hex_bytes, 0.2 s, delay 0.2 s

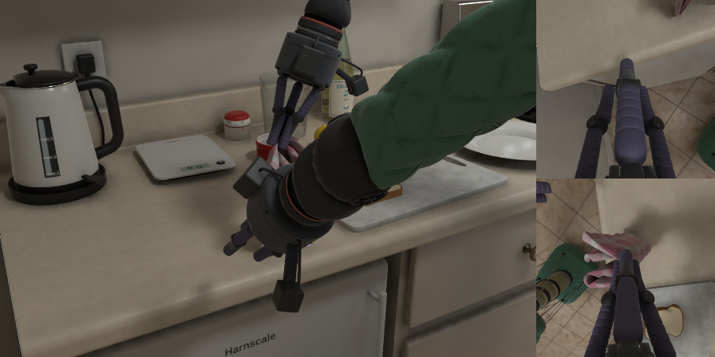R 10 267 769, -37 91 -18, -79 -20 58, 5. L -32 342 606, -43 67 60, 81 0 58, 32. Camera 443, -1 39 92, 100 2 0

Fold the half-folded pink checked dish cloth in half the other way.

7358C58E280B8057E0FB07FB802803800800800AFF
